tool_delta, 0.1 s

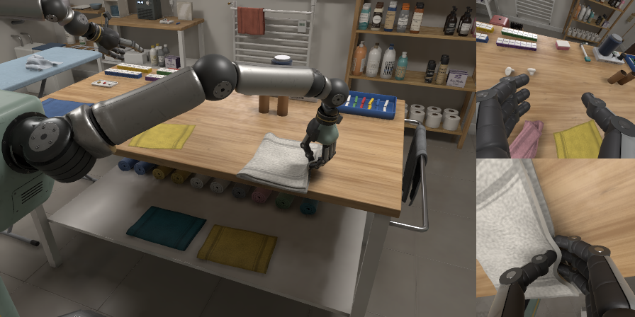R 227 582 962, -11 98 15, 77 17 -61, 2, tips 0 -7 142, 23 7 145, 0 12 146, -23 7 145. L -406 357 1388, 49 55 68, 87 -20 -46, 76, tips 0 48 145, 23 -46 147, 0 -46 147, -23 -46 147. Camera 1466, 0 51 86, 100 1 0

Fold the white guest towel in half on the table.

R502507499499502512498t500503499i500500499m500495498r500499500 L500500500500500500499t500500500i500501500m500500500r500500500
